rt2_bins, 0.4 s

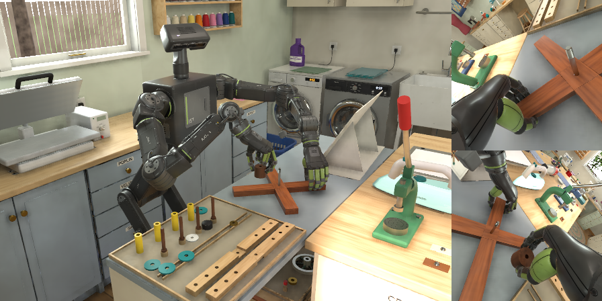R 491 -157 126, 0 0 -100, 92 39 0, 32, tips 16 21 124, 25 69 126, 7 68 125, -10 42 56, -22 42 51. L 595 26 20, 0 0 -100, -66 75 0, 39, tips 15 -19 125, 21 -72 125, 4 -73 125, -12 -72 122, -28 -70 109. Base. Camera 1088 -1209 663, -54 76 -36, 82 57 -2

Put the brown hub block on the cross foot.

0 138 167 132 128 128 149 210 128 128 128 128 128 128 128 128 128 128 128 128 128 128 128 128 128 128 128 128 128 192 128 128 128 128 128 128 128 128 128 128 128 128 128 128 128 128 128 128
